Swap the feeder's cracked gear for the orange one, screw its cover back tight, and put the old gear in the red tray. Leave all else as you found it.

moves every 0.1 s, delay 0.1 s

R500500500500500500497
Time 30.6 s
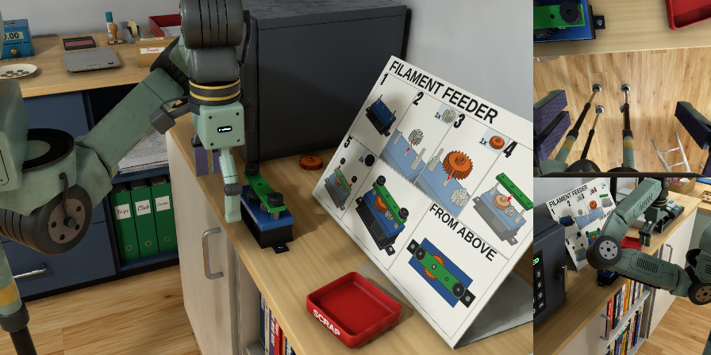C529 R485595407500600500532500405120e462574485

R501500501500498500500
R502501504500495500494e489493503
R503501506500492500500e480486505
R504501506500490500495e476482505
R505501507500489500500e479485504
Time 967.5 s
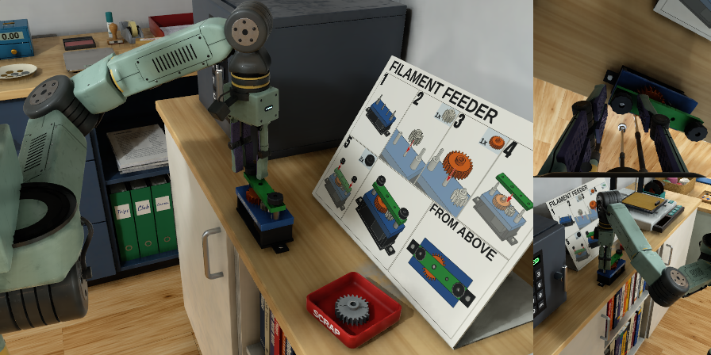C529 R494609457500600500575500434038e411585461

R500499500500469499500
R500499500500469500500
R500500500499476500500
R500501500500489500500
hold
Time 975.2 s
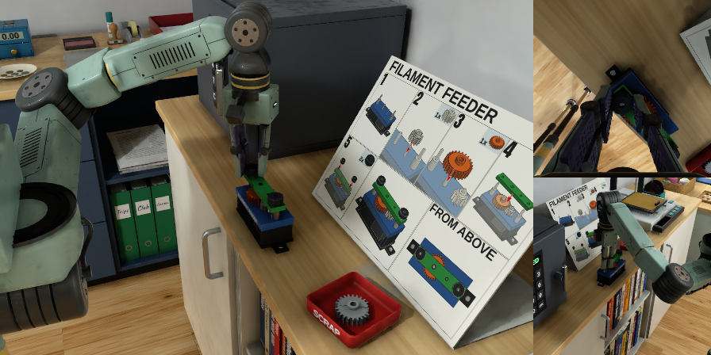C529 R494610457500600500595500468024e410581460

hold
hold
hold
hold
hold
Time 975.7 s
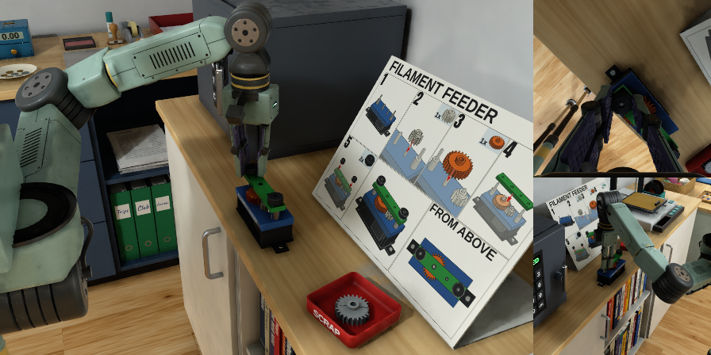C529 R494610457500600500595500468023e410581460

hold
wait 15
R500500500500502500500
R500500500500506500500
R500500500500511500500
R500500500500511500500
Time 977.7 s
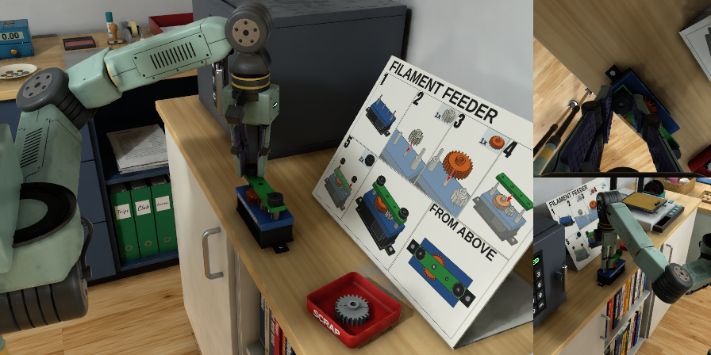C529 R494610457500600500594500465023e410581460

R500500500500497500500
hold
hold
hold
hold
R500500500500499500514
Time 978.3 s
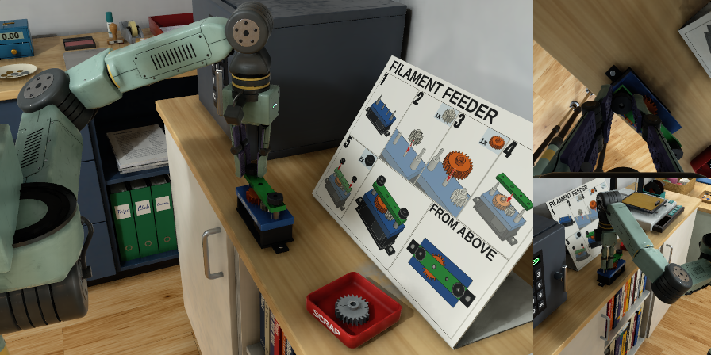C529 R494610457500600500593500464023e410582460

hold
hold
R500500500500499500500
R500500500
hold
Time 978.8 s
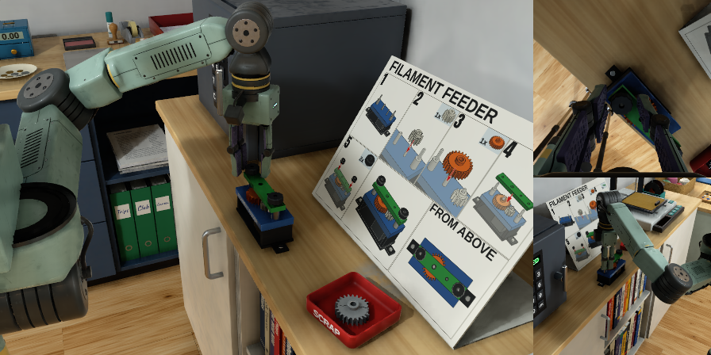C529 R494610457500600500594500465037e410582460

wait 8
R500496500e498493498
R500492500e497487495
R500489499e497484494
R500488499500500500503
R499485500e500487495
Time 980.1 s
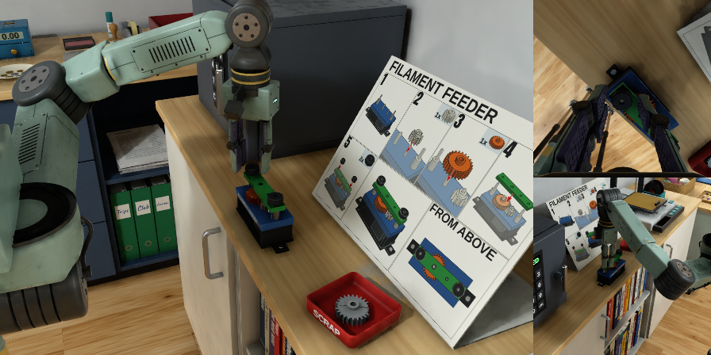C529 R494607457500600500594500465037e409577458

R499484500500500500515
R498483499
R497483498500500500522
R494484495
R492487493500500500521
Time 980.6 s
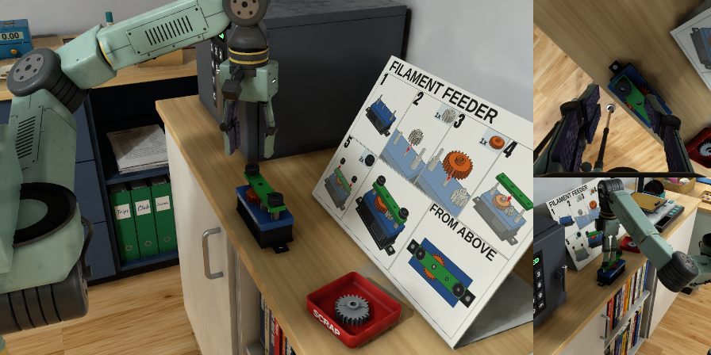C529 R493598456500600500594500465059e410572456

R489490490
R487492488500500500524
R487495487
R487497487500500500521
R488497487
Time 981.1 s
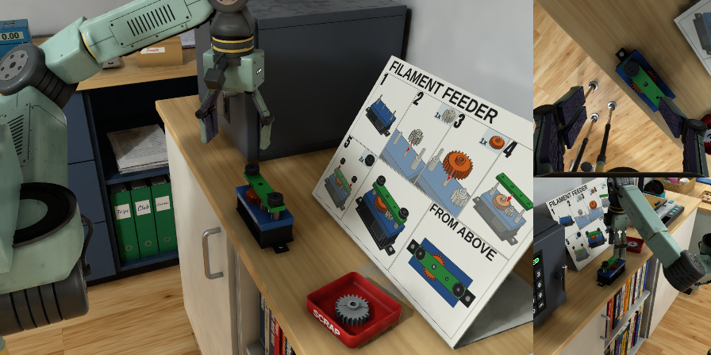C529 R487593451500600501594500465093e405570454

R488497488499500500517
R488497488e489497495
R488498489500500501511
R490497490
R491497491
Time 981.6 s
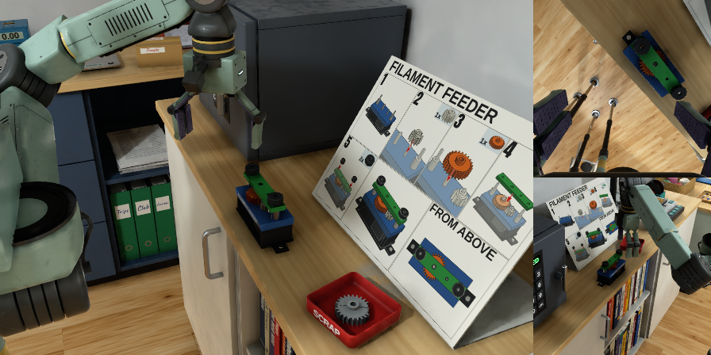C529 R480591444500600501594500465120e399569452

R492498492499500500500
R494499494
R497500497
hold
hold
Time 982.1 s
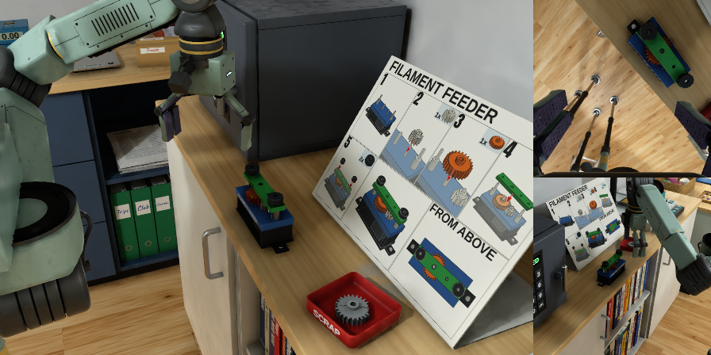C529 R477591440500600501594500465119e396569450

hold
hold
hold
hold
hold
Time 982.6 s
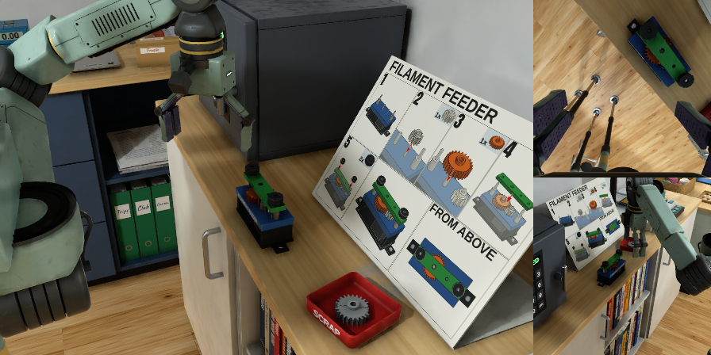C529 R477591440500600500594500465119e396569450

hold
hold
hold
hold
hold
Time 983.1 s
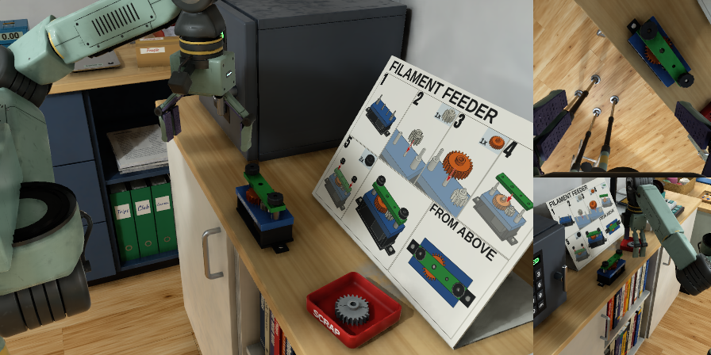C529 R477591440500600500594500465119e396569450

done
